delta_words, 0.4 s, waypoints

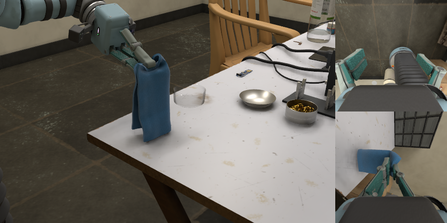R -39 263 704, 60 35 -71, 22 -94 -27, 6. L -354 134 1204, 0 100 0, 74 0 -67, 120. Camera 395, 0 45 89, 100 0 0

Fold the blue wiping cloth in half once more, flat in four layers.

R right 3 up 10 near 3 tipnear 1 tipright 1 close 1 L right 0
